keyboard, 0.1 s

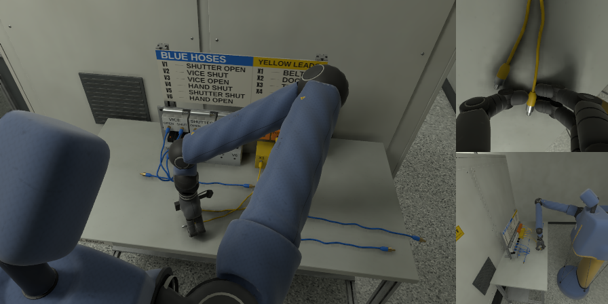R -127 1071 701, 0 100 0, 39 0 -92, 10, tips 0 -18 159, 15 14 160, -15 15 160. Base. Camera 1073, 0 71 71, 100 0 0

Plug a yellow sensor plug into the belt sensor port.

> index 0 -2 1
